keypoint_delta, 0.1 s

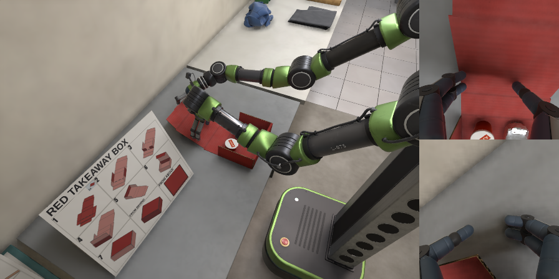R -132 825 932, -58 81 13, 65 36 67, 47, tips 0 -33 130, 12 32 131, -12 32 131. L -34 804 737, -10 99 3, 47 2 88, 80, tips 0 50 146, 12 -48 147, -12 -48 147. Base. Camera 847, 0 76 65, 100 0 0

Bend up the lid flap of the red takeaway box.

R492505482503502504497498498t500500500i500500499m500500500 L500513500503499505498499497t500500500i500500500m500500500 B500500500
